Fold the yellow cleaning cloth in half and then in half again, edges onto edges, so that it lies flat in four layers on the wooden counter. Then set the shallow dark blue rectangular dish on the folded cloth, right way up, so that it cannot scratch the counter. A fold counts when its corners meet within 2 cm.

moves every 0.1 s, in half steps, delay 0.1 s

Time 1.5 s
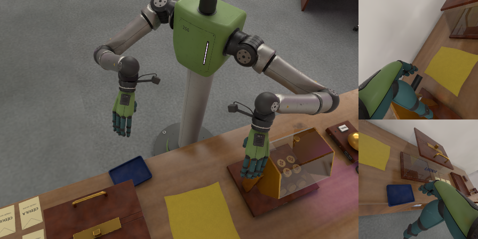C555 R469716393500600501486501401096t515488623i521606624m504606625r487607622l472604602e429709478 L573705351499600500515500599096t515512623i521394624m504394625r487393622l472396602e653685405

hold
R484508508500490500500 L496486498
R457522519500472500500 L494464494
R433534530500458500500 L478460503497502499500
R425540535500450500500 L454480514493506500500
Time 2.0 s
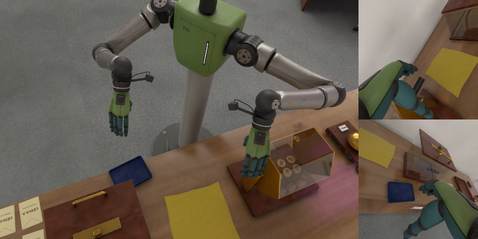C555 R460720397500600501505501400096t515488623i521606624m504606625r487607622l472604602e424712487 L571699351499600499515501599096t515512623i521394624m504394625r487393622l472396602e654666407

R422542537498448501500 L436504523491510501500
R417544538498446501500 L426520530492514503500
R428538533500452500500 L427526531492514503500
R439532528500460500500 L427528531491512504500
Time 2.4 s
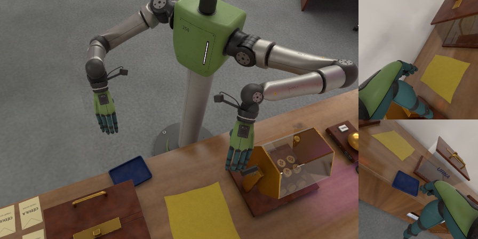C555 R444729404500600500543500409096t515488623i521606624m504606625r487607622l472604602e419713501 L556702357498600493524507597096t515512623i521394624m504394625r487393622l472396602e646646404

R462520518500474500500 L434524527492510503500
R486508507 L448520523494510502500
L468512514
R502500499 L487504506498502501500
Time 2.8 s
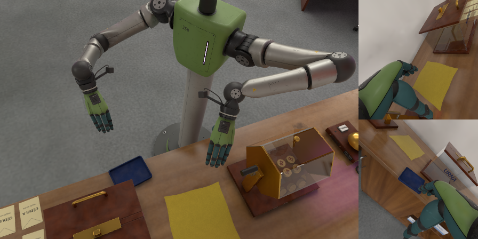C555 R439732407500600500553500415096t515488623i521606624m504606625r487607622l472604602e418713504 L544707362497599489530512595096t515512623i521394624m504394625r487393622l472396602e636637400

hold
R500500500 L502500499
hold
hold
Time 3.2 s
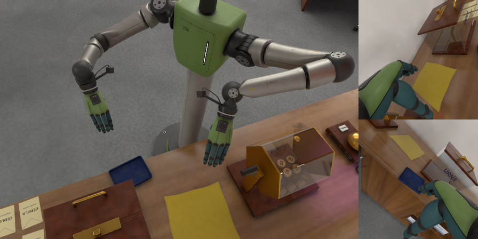C555 R439732407500600500553500415096t515488623i521606624m504606625r487607622l472604602e418713504 L544707362497599488530512595096t515512623i521394624m504394625r487393622l472396602e635637400

hold
L500502500501502502500
L499508503503506501500
L500516507506510501500
L499524510508514502500e519536497
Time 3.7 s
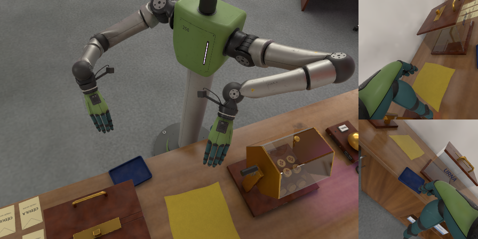C555 R439732407500600500553500415096t515488623i521606624m504606625r487607622l472604602e418713504 L544708362496599490533511594096t515512623i521394624m504394625r487393622l472396602e637639400

L499532513509518503500e527548497
L498538518511522505500e531554499
L495540522511526509500e533562502
L495544525510530512500e536570507
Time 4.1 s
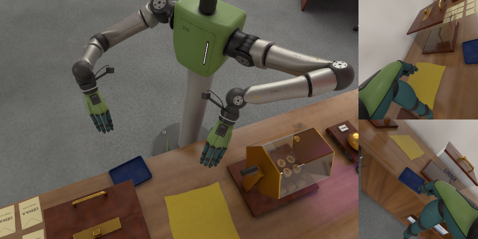C555 R439732407500600500553500415096t515488623i521606624m504606625r487607622l472604602e418713504 L543715366492600498547505588096t515512623i521394624m504394625r487393622l472396602e643651399

L493546529509532513500e538580511
L489544534507534517500e539590515
L487542535503534522500
L486538533499534527500
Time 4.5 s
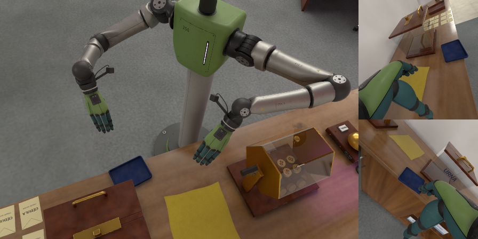C555 R439732407500600500552500415096t515488623i521606624m504606625r487607622l472604602e418713504 L541725373480598507566508574096t515512623i521394624m504394625r487393622l472396602e651669403

L484534534494532530500
L485528532490526533500
L485524532485522536500
L484518527481518537500e519602564
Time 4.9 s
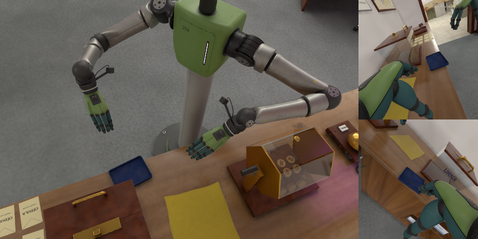C555 R439732407500600500552500415096t515488623i521606624m504606625r487607622l472604602e418713504 L536731380459591508577529557096t515512623i521394624m504394625r487393622l472396602e658692413

L488512522477510537500e511600572
L492508517474504536500e506594578
L494506513472496533500e501588581
L498502508470490531500e494580581
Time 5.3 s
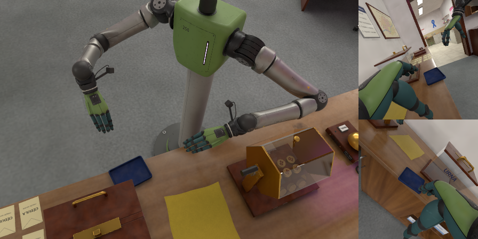C555 R439732407500600500553500415096t515488623i521606624m504606625r487607622l472604602e418713504 L533733384436577495568559544096t515512623i521394624m504394625r487393622l472396602e659713430

L503500505473486528500e490570579
L507500500472482523500e485562579
L511498498474478519500
L514498496477476515500
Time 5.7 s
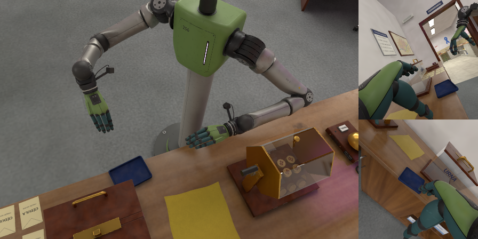C555 R439732407500600500552500415096t515488623i521606624m504606625r487607622l472604602e418713504 L534732384425559472549579536096t515512623i521394624m504394625r487393622l472396602e656727447

L517500496480476513500
L516502495484478508500e482528553
L514502496487480506500e484522544
L512502497491484504500
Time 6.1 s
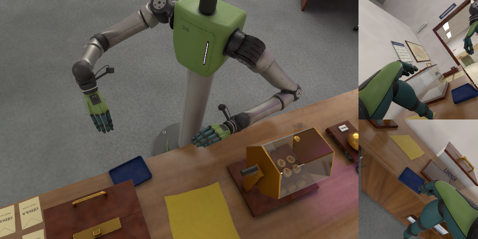C555 R439732407500600500552500415096t515488623i521606624m504606625r487607622l472604602e418713504 L538731382427547451535588532096t515512623i521394624m504394625r487393622l472396602e652734460

L511500498492486503500
L509500499494490502500
hold
hold
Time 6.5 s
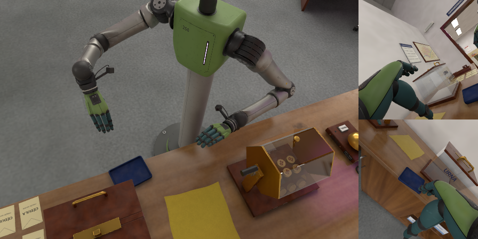C555 R439732407500600500552500415096t515488623i521606624m504606625r487607622l472604602e418713504 L540731381431543442531590530096t515512623i521394624m504394625r487393622l472396602e649736465

hold
L494500487506498494500t500495501i500505501m500505500r500505500l500503502
L487500477511498488500t500490501i500510501m500511500r500511500l500508504e374596574
L485500477514500486500t500489501i500512501m500512500r500512500l500509505e356592554
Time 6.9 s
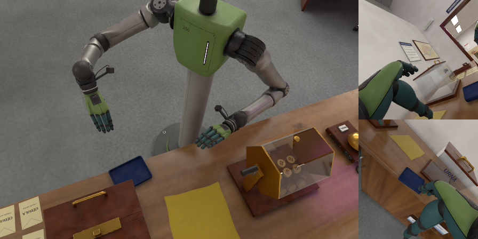C555 R439732407500600500553500415096t515488623i521606624m504606625r487607622l472604602e418713504 L539731378433548443534587534092t515507624i521401625m504399625r488399622l472399604e636747473

L487504473517498482500t500487500i500512500m500512500r500512500l500508504e381566512
L477508458526498471500t500488500i500511500m500512500r500512500l501507503e401554448
L467510436536494460500t500488500i500511500m500512500r500512500l501509502e407546381
L465512422541492454500t500495500i500501500m500501500r500506500l500508501
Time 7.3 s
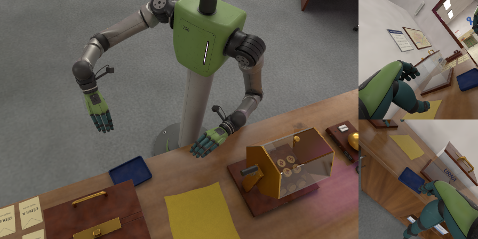C555 R439732407500600500552500415096t515488623i521606624m504606625r487607622l472604602e418713504 L534734369447571454550570550061t515491624i521416626m504415625r488415622l473411609e612760463

L469512424541492454500t501482498i500508499m500504499r500505500l500507500
L473514429541492454500t500498500i500504500m500504500l500502500
L479522435541490456500t500491499i500506500m500505500l500502500
L498538446539476465500t499505500i500499500
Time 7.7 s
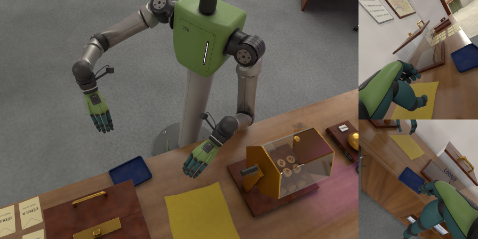C555 R439732407500600500553500415096t515488623i521606624m504606625r487607622l472604602e418713504 L529739354478595478564531571046t515482624i521422625m504420625r488420622l473417609e597757428

L516556456536460474500i500499500
L527568465533454481500t500505501
L532572469533456481500
L528568474528462484500
